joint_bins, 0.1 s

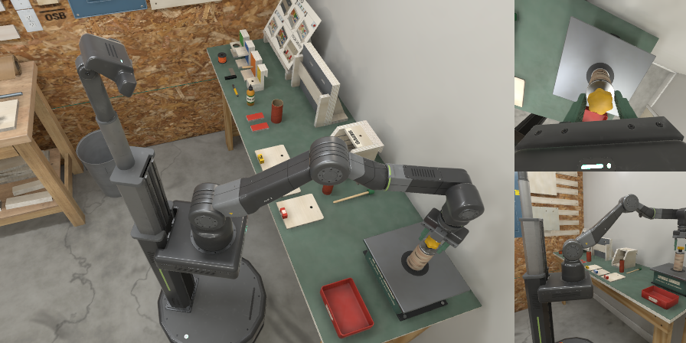R joints -3 59 32 0 89 131, 767 -24 269, 0 0 -100, 79 -61 0, 51. Torso joints 543. Base. Camera 288 -621 1288, -7 61 -79, 99 13 2

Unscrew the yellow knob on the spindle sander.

128 128 127 128 128 129 87 128 128 128 128
